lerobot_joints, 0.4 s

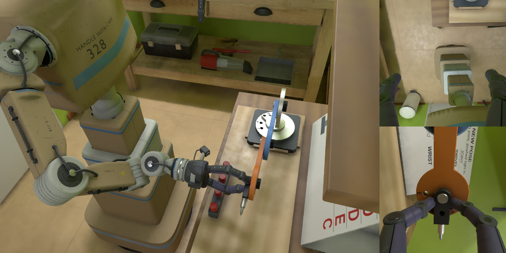R joints 51 42 -102 90 65 -36 54, 584 -303 128, 100 -2 0, 0 -1 100, 19, tips 0 -19 146, 0 17 146. L joints 149 -4 -129 74 -72 67 -114, 392 119 363, 0 0 -100, 0 -100 0, 126, tips 0 75 146, 0 -74 147. Torso joints 526. Base. Camera 633 -709 788, -26 62 -74, 95 29 -9
{"right_j1.pos": 50.8, "right_j2.pos": 42.1, "right_j3.pos": -101.9, "right_j4.pos": 90.4, "right_j5.pos": 64.6, "right_j6.pos": -35.7, "right_j7.pos": 53.8, "right_grip.pos": 15, "right_thumb_x.pos": 0.0, "right_thumb_y.pos": -18.9, "right_thumb_z.pos": 145.5, "right_index_x.pos": 0.0, "right_index_y.pos": 17.1, "right_index_z.pos": 145.7, "left_j1.pos": 149.0, "left_j2.pos": -3.6, "left_j3.pos": -129.0, "left_j4.pos": 73.6, "left_j5.pos": -72.5, "left_j6.pos": 66.6, "left_j7.pos": -113.8, "left_grip.pos": 100, "left_thumb_x.pos": 0.0, "left_thumb_y.pos": 74.6, "left_thumb_z.pos": 146.0, "left_index_x.pos": 0.0, "left_index_y.pos": -74.1, "left_index_z.pos": 146.5, "t1.pos": 525.9, "forward.pos": 0.0, "left.pos": 0.0, "turn_left.pos": 0.0}

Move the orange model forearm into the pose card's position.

{"right_j1.pos": 50.7, "right_j2.pos": 41.9, "right_j3.pos": -101.9, "right_j4.pos": 90.8, "right_j5.pos": 65.4, "right_j6.pos": -35.7, "right_j7.pos": 52.9, "right_grip.pos": 4, "right_thumb_x.pos": 0.0, "right_thumb_y.pos": 6.4, "right_thumb_z.pos": 133.3, "right_index_x.pos": 0.0, "right_index_y.pos": -16.8, "right_index_z.pos": 126.6, "left_j1.pos": 149.0, "left_j2.pos": -3.4, "left_j3.pos": -128.9, "left_j4.pos": 73.7, "left_j5.pos": -72.5, "left_j6.pos": 66.5, "left_j7.pos": -113.8, "left_grip.pos": 100, "left_thumb_x.pos": 0.0, "left_thumb_y.pos": 74.6, "left_thumb_z.pos": 146.0, "left_index_x.pos": 0.0, "left_index_y.pos": -74.1, "left_index_z.pos": 146.5, "t1.pos": 526.0, "forward.pos": 0.0, "left.pos": 0.1, "turn_left.pos": 0.0}
